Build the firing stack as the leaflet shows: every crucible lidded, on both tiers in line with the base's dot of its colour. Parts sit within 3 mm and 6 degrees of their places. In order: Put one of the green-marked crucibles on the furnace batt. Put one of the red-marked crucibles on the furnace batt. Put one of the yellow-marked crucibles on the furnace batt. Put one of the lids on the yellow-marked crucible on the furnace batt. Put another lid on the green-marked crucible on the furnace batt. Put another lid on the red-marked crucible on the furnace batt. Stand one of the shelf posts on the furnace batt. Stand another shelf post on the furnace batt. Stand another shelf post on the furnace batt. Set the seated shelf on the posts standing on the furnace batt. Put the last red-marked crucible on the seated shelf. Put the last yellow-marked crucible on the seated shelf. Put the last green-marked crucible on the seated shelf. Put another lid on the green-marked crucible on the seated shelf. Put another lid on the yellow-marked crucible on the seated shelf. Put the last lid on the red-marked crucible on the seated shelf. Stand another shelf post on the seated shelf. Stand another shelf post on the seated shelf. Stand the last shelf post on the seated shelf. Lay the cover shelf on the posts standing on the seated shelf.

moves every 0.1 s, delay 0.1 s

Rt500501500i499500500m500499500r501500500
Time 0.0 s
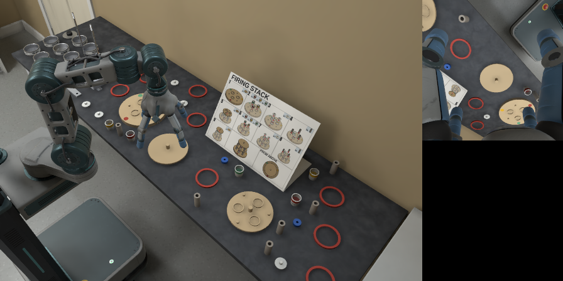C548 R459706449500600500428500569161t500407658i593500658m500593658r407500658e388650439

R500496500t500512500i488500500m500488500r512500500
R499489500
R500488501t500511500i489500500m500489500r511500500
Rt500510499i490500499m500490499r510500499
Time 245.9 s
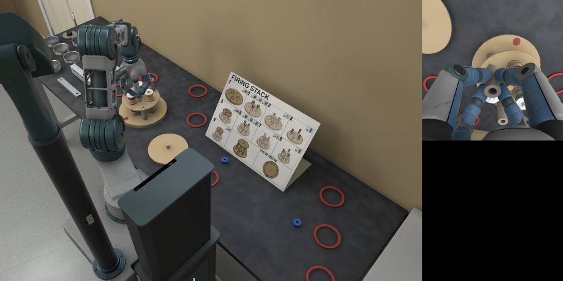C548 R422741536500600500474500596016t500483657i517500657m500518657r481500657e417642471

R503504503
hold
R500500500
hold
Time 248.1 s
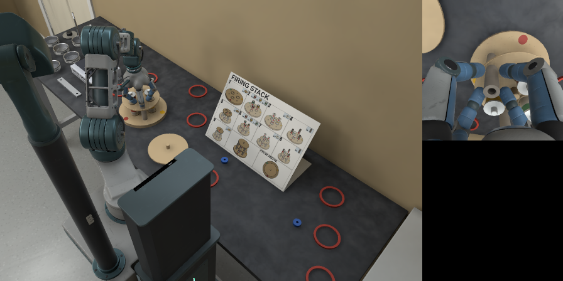C548 R423752537501600503474497596045t500467657i531500657m500532657r468500657e417645476

Ri502500500
R500498500
R499492500
R499484500
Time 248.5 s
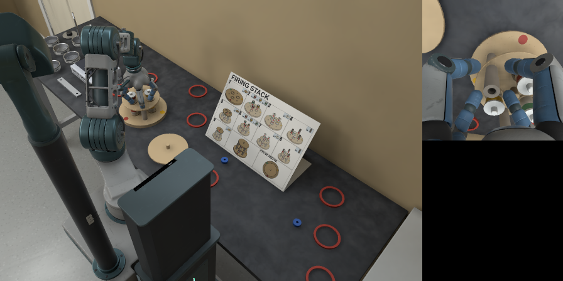C548 R423751537501600503474497596056t500463657i538500658m500537658r463500657e417644476

R500474500
R500470498
R495477491501502499500
R488489484502504497500
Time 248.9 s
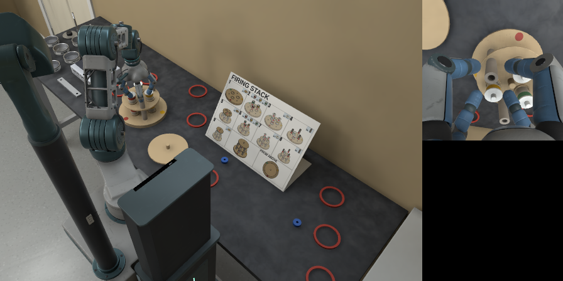C548 R423742536501600504474497596056t500463657i537500658m500538658r463500657e417641471

R483500479502508494500
R481506478503512492500
R482509480504514491500
R484509482505514490500
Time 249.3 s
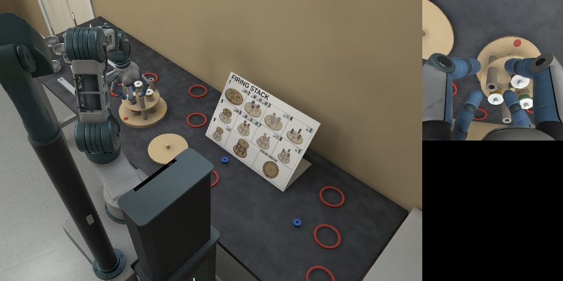C548 R417740529509599507484494599056t500463657i538500658m500538658r463500657e410638462

R485510484505514490500
R485510484505515490500
R486511484505515489500
R486511484505514489500
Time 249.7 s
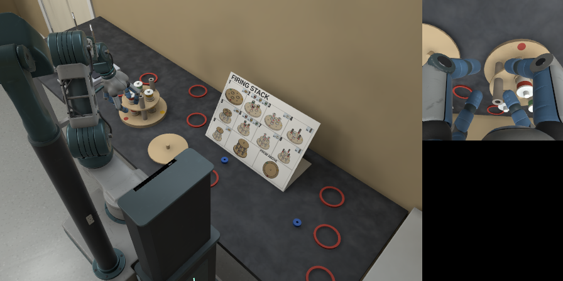C548 R411744522525596511505488599056t500463657i538500658m500538658r463500657e400639458

R486511484505514490500
R487510484505515490500
R487511485505515490500
R486512486505514490500
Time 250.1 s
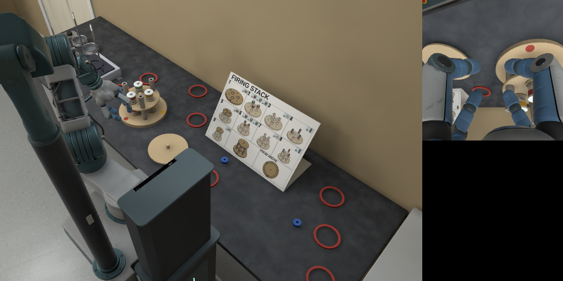C548 R406748515541591511524478595056t500463657i538500658m500538658r463500657e388642457

R486513486505514490500
R486514485505514490500
R487514485504515490500
R487514486504515490500
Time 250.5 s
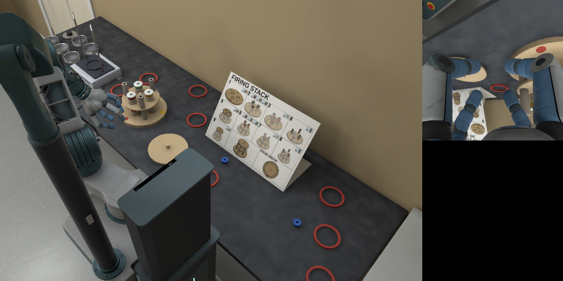C548 R400754508556583507539467586056t500463657i538500658m500538658r463500657e376649460

R487516487505514490500
R486518487505514490500
R486522486504512491500
R488525486503510493500
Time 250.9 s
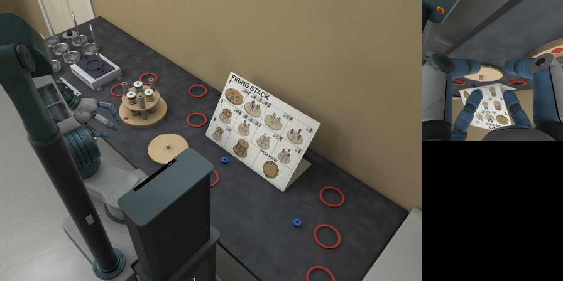C548 R395760502568574499551455573056t500463657i538500658m500538658r463500657e364660463

R492525489502506496500
R496523494
R498514498
hold
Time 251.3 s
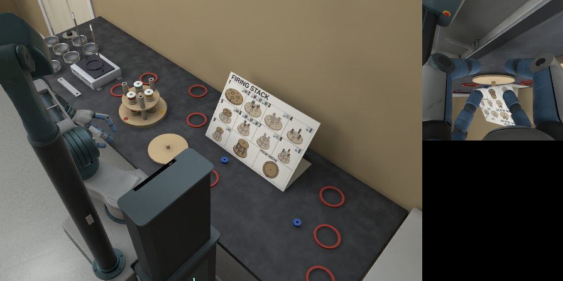C548 R391769498573569494554449566056t500463657i538500658m500538658r463500657e357671465

R500500500
hold
R502499500t500505500i495500500m500495500r505500500
R510497499500499501500r510500500
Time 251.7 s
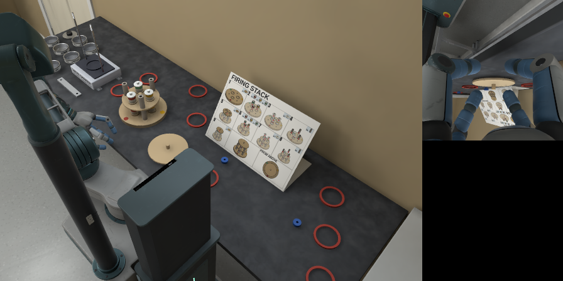C548 R391772498572569494554449567056t500463657i538500658m500538658r463500657e357672465

R520495499500498503500t500505500i495500500m500495500r506500500
R532492499499496507500t500505500i495500500m500495500r505500500
R538490499498494512500t500505500i495500500m500495500r503500500
R539490498497492515500t500501500i498500500m500498500r501500500
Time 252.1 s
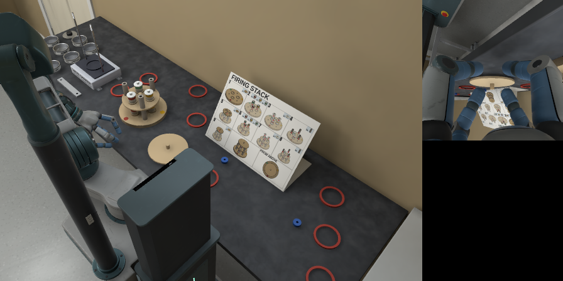C548 R399770497569572496554452569045t500468657i532500658m500532657r470500657e363665465

R537490497497491516500t500506497i489500496m500489496r511500496
R536490496497491517500t500501500i499500500m500499500r501500500
R537490495497491517500t500507498i490500497m500490497r509500497
R538490496498491517500t500510497i486500494m500486494r513500494
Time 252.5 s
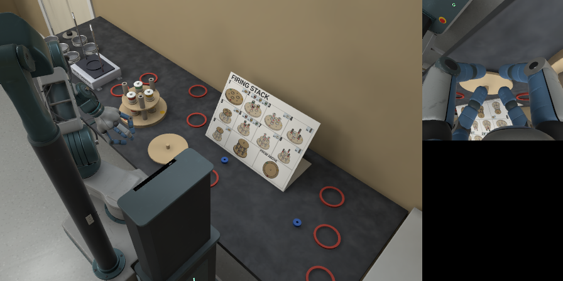C548 R414766496551586500554468577032t500474656i525500656m500525656r476500656e383649463

R537490497498491516500t500498501i502500501m500502501r497500501e547480484
R537490498497491516500t500495502r493500503e542486484
R537491498497491517500e539491487
R537492499497491517500e538494493
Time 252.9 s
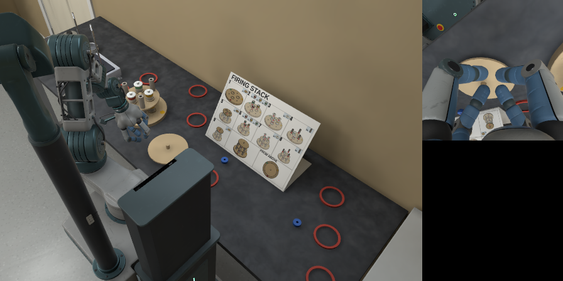C548 R428763495532595503550481584023t500478655i519500654m500519654r481500654e403639456

R538493500497491516500
R540495500498492514500
R540497499498494511500
R529504498499497506500
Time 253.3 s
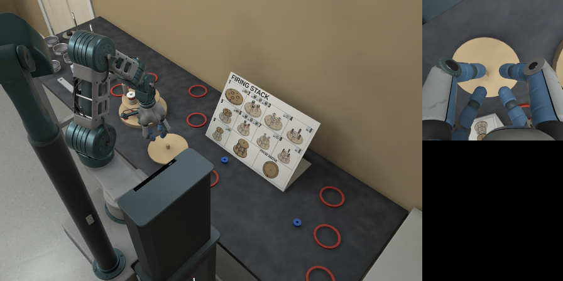C548 R445759495506600501540497592035t500473657i527500657m500527657r473500657e419637455

R516509498
R506508498500500500500
hold
R500500500
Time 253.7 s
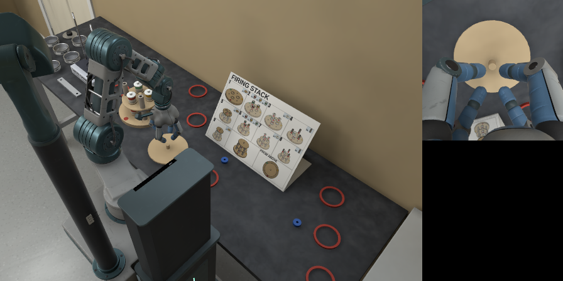C548 R453762494500600500538500593035t500473657i527500657m500527657r473500657e428639459

hold
hold
hold
R500508499
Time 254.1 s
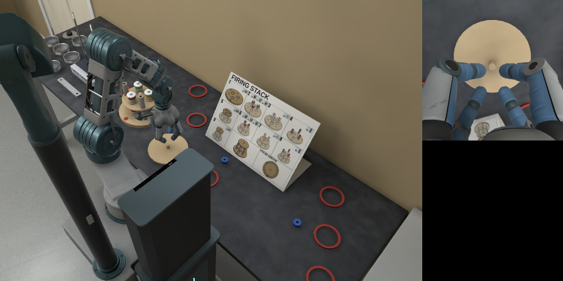C548 R453762494500600500538500593035t500473657i527500657m500527657r473500657e428639459

R500517498
R499526499
R499530501
R499527501500500500500
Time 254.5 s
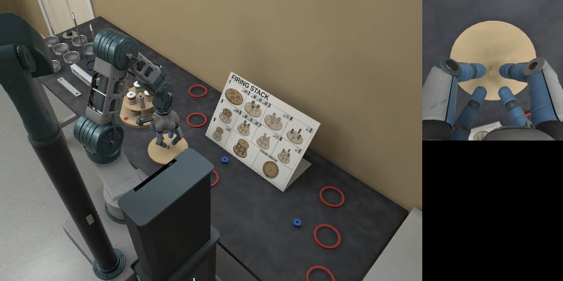C548 R453770494500600500538500593035t500473657i527500657m500527657r473500657e431641463

R499519501
R499509500
hold
hold
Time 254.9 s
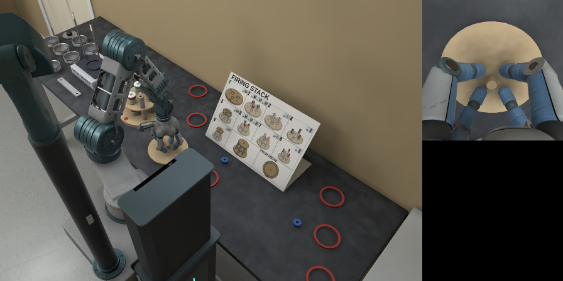C548 R453777494500600500538500593035t500473657i527500657m500527657r473500657e435646469

hold
Rt500504500i496500500m500496500r505500500
hold
Rt500505500i496500500
Rt500505500i496500500m500496500r505500500
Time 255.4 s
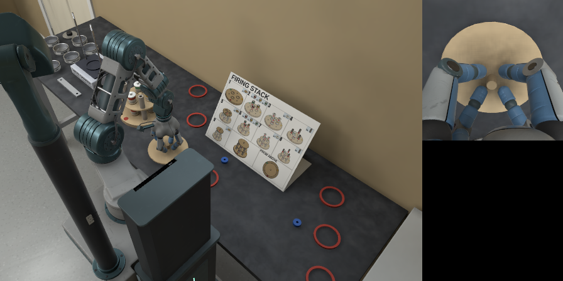C548 R453777494500600500538500593030t500475657i525500657m500525657r476500657e435646469

Rt500505500i496500500m500496500r505500500
Rt500505500i496500500m500496500r505500500
Rt500505500i496500500m500496500r505500500
Rt500505500i496500500m500496500r505500500
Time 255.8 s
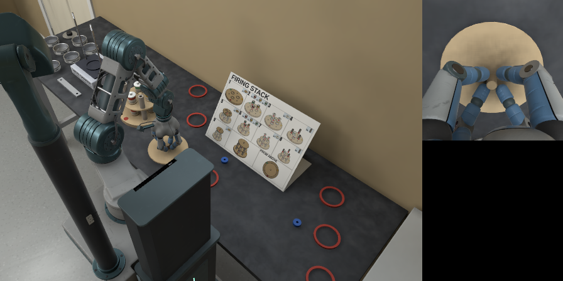C548 R453777494500600500538500593022t500480657i521500657m500521657r480500657e435646469

Rt500501500i496500500m500496500r505500500
Rt500499500i496500500m500496500r500500499
Ri495500500m500496500r499500499
Ri501500500m500496500
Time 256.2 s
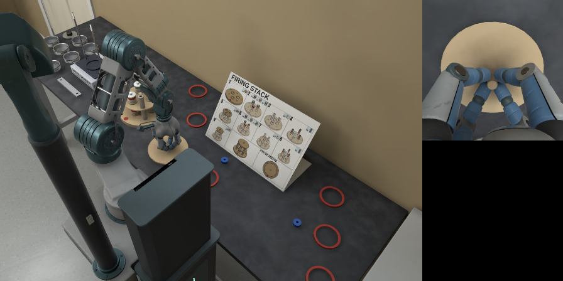C548 R453777494500600500538500593015t500482658i516500658m500516657r484500658e435646469

Rt500503498i496500498m500497498r505500498
Rt500508497i490500495m500491495r512500495
Rt500511495i484500492m500486492r517500492
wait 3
R500499500
R500496500
R500493500
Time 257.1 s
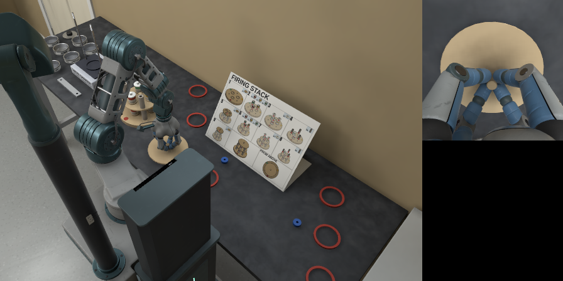C548 R453777494500600500538500593011t500484657i514500657m500514657r485500657e435646469

R500489500t500510494i484500491m500485491r517500491
R501486500t500509496i486500493m500487493r515500493
R500484499t500510495i484500491m500485492r517500491
R500487499t500511494i482501489m500483490r519501489
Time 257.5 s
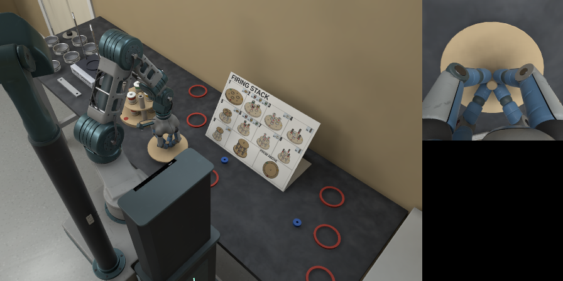C548 R453773494500600500538500593010t500484657i514500657m500514657r485500657e433644466

R500493500t500513493i480501488m500481489r521501488
Ri480501488r521501488
Ri481501489r521501488
Ri481501489r521501488
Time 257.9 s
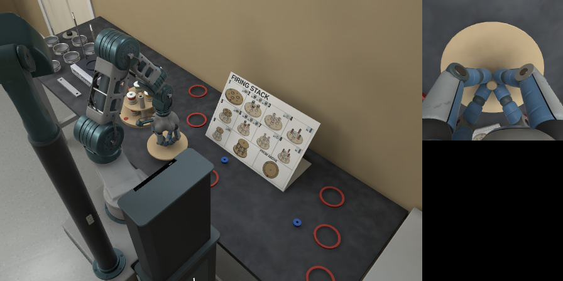C548 R453770494500600500538500593010t500485657i514500657m500514657r485500657e432642464

R500495500
R499488501
R498477502
R498465503
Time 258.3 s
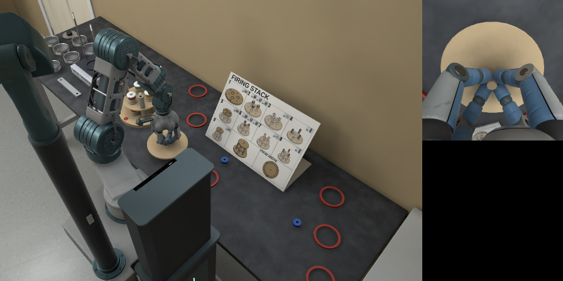C548 R453768494500600500538500593010t500485657i514500657m500513657r485500657e431641463

R497456507500497500500
R494451512500493500500
R490452520499488500500i481501488m501482489r521501487
R485457527499484500500i481501488m501482489r521501487
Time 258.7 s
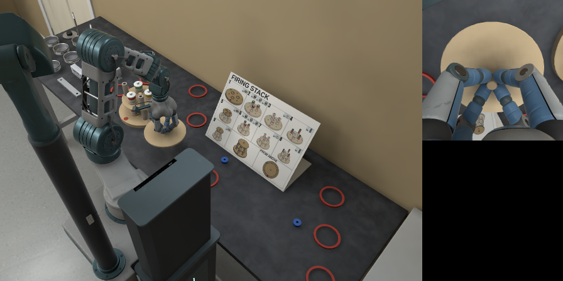C548 R452753496500600500535500594010t500485657i514500657m500513657r485500657e422636453

R481466533500482500500i481501488m501482489r521501487
R478474537500481500500i481501489m501482490r521501488
R476483540500481500500i481501489m501482490r521501488
R476490543500482500500i481501489m501482489r521501487
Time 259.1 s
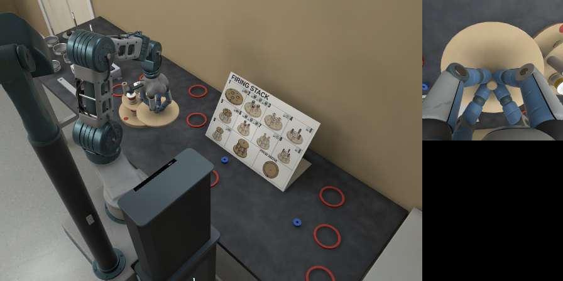C548 R445737508501600500513500599010t500485657i514500657m500513656r485500657e418635452

R476495544500482500500i481501489m501482489r521501487
R475499544501481500500i481502489m501482489r522502487
R475500543501481500500i481502489m501482489r522502487
R475500543501482500500i481502489m501482490r522502487
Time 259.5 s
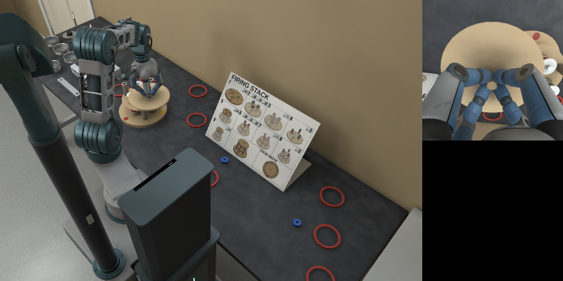C548 R435733526501600499485501599010t500485657i514500657m500513656r485500657e418639464

R476500543501485500500i481502489m501482490r522502487
R477500540501489500500i481502489m501482490r522502487
R481500533501493500500i481502489m501482489r522502487
R487499523i481502489m501482489r522502487
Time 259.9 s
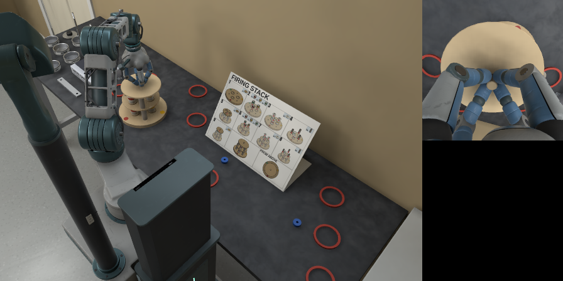C548 R424734544502600500462501592010t500485657i514500657m500514657r485500657e416646478

R493499513i481502489m501482489r522502487
Ri481502490m502482490r522502487
Ri481502490m502482490r522502487
Ri481502489m502482490r522502487
